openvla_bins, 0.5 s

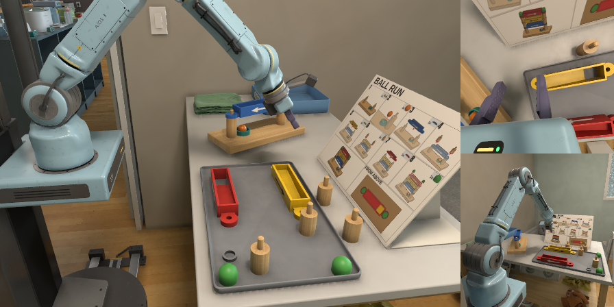R 171 -81 919, 54 73 41, 9 44 -89, 54. Base. Camera 496, 0 -90 -44

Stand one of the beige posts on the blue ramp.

151 188 62 128 168 134 192 128 128 128
